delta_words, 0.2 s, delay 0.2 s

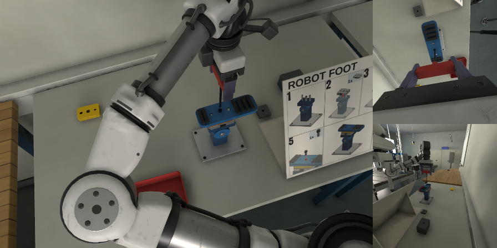R 39 491 393, 0 100 0, 29 0 -96, 75. Base. Camera 785, -7 86 50, 100 8 0

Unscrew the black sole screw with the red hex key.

R right 1 up 2 away 1 cw 51 close 10 B500500500
